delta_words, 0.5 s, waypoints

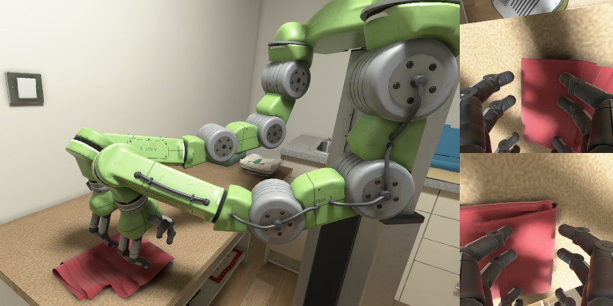R -250 408 568, 15 96 23, 51 -27 81, 58, tips 18 -37 146, 18 37 147, -18 37 146, -18 -37 146. L -150 407 505, 18 94 29, -50 34 -79, 58, tips 18 37 147, 18 -37 147, -18 -37 147, -18 38 147. Base. Camera 466, 3 28 96, 100 -10 0

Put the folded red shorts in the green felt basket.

R right 4 up 14 away 11 tipnear 8 cw 1 tipleft 6 close 21t500507500i500492500m500493500r500507500 L right 2 up 13 away 11 tipnear 10 cw 1 tipleft 6 close 19t500491501i500510500m500510500r500489500 B500500500
